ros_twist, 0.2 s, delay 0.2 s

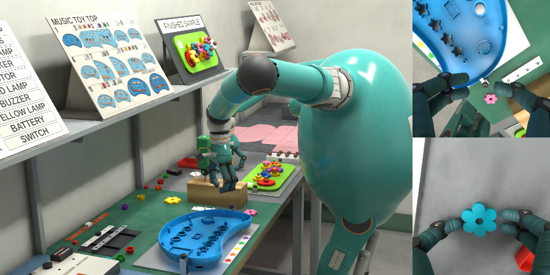R 489 -136 5, 1 0 -100, 88 48 1, 55, tips 0 -37 133, 12 35 135, -12 35 135. L 280 361 119, 0 0 -100, 81 -58 0, 33, tips 0 26 129, 12 -24 131, -12 -24 131. Base. Camera -389 1736 677, 45 -86 -25, -89 -45 -3

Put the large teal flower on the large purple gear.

right_twist: {linear: {x: 0.000, y: 0.000, z: 0.000}, angular: {x: 0.00, y: 0.00, z: 0.00}}
right_gripper: {position: 0.050}
right_thumb: {thumb_x: 0.000, thumb_y: 0.015, thumb_z: -0.011}
right_index: {index_x: 0.000, index_y: -0.021, index_z: -0.024}
right_middle: {middle_x: 0.000, middle_y: -0.021, middle_z: -0.024}
left_twist: {linear: {x: 0.000, y: 0.000, z: 0.000}, angular: {x: 0.00, y: 0.00, z: 0.00}}
left_gripper: {position: 0.033}
left_thumb: {thumb_x: 0.000, thumb_y: 0.000, thumb_z: 0.000}
left_index: {index_x: 0.000, index_y: 0.000, index_z: 0.000}
left_middle: {middle_x: 0.000, middle_y: 0.000, middle_z: 0.000}
cmd_vel: {linear: {x: 0.000, y: 0.000}, angular: {z: 0.00}}
